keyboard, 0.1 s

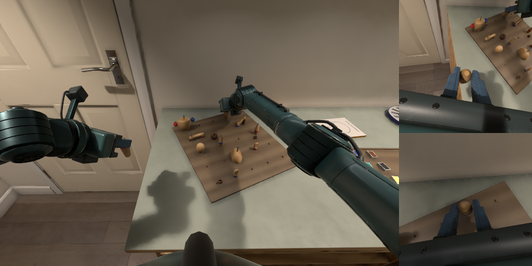R 124 442 666, -14 71 69, 98 0 20, 27. L -199 316 326, 24 70 67, 94 0 -34, 21. Base. Head 0 41. Camera 503, 0 66 75, 100 0 0

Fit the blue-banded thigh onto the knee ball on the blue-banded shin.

R> x27 L> x21
